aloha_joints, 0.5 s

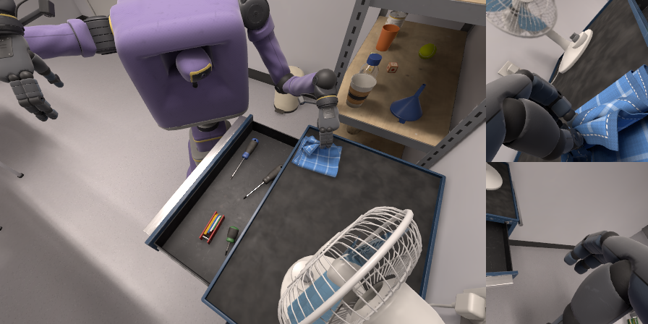R joints 121 59 -75 112 -92 98 -127, 438 -279 477, 0 0 -100, 100 0 0, 83, tips 17 -11 104, 26 92 107, 7 92 107. L joints 12 22 18 118 36 -75 -24, 497 384 165, 37 9 -93, -89 31 -32, 0, tips 17 -32 106, 26 -46 108, 7 -46 108. Torso joints 410. Camera 903 47 772, -55 8 -83, 22 97 -6
[0.217, 0.377, 0.314, 2.059, 0.623, -1.316, -0.421, 0.00, 0.017, -0.032, 0.106, 0.026, -0.046, 0.108, 0.007, -0.046, 0.108, 2.120, 1.022, -1.315, 1.960, -1.605, 1.712, -2.217, 1.00, 0.017, -0.011, 0.104, 0.026, 0.092, 0.107, 0.007, 0.092, 0.107, 0.410]

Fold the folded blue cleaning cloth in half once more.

[0.533, 0.367, 0.154, 1.851, 0.661, -1.436, -0.392, 0.00, 0.019, -0.049, 0.100, 0.026, -0.034, 0.102, 0.007, -0.038, 0.104, 2.122, 1.022, -1.314, 1.960, -1.603, 1.714, -2.216, 1.00, 0.017, -0.011, 0.104, 0.026, 0.092, 0.107, 0.007, 0.092, 0.107, 0.409]
